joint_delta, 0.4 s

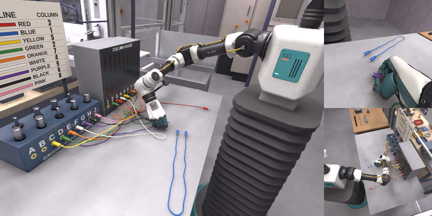R joints -13 69 101 110 -73 -52, 292 -380 9, -33 19 -93, 51 86 0, 1, tips 17 34 106, 18 57 107, 7 43 70, -10 40 62, -21 39 56. Torso joints 370. Base. Camera 878 79 515, -67 -56 -48, -67 74 8

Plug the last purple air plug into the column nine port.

R410666541661620457499t500505497i501495497m500500495r500500496l500500497 B500500500
